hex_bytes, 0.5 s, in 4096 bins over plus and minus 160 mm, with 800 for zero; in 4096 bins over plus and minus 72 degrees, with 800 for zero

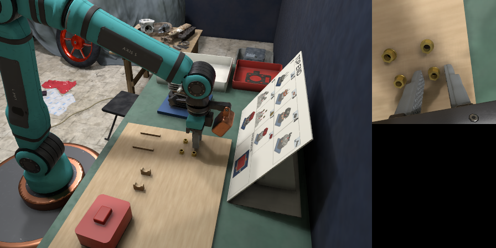R 36 636 694, 0 100 0, 25 0 97, 30. Camera 1442, 0 63 77, 100 0 0

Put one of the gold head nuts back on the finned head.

80080972A7FF8037B1F05
